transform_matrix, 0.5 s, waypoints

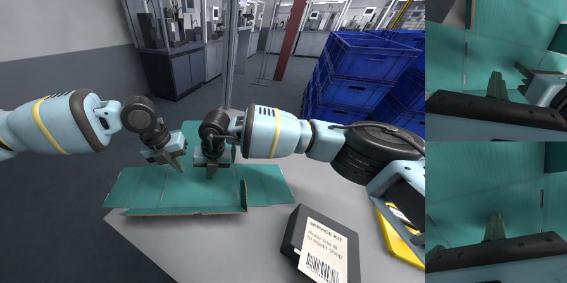R 518 9 15, 0 7 -100, 2 -100 -7, 0. L 504 101 73, 1 -30 -96, 2 -95 30, 0. Base. Head 0 41. Camera 222 -1 433, 75 0 -66, 0 -100 0
right matrix: 1.000 0.019 0.004 0.518 0.019 -0.997 0.072 0.009 0.005 -0.072 -0.997 0.015; gripper: 0.000
left matrix: 1.000 0.020 0.012 0.504 0.023 -0.955 -0.296 0.101 0.005 0.296 -0.955 0.073; gripper: 0.000
base: 0.000 0.000 0.000
head: 0.000 0.722

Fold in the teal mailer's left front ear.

right matrix: 1.000 0.018 -0.001 0.517 0.018 -0.998 0.067 0.009 0.000 -0.067 -0.998 0.002
left matrix: 1.000 0.023 0.003 0.423 0.023 -0.985 -0.173 0.162 -0.001 0.174 -0.985 0.111
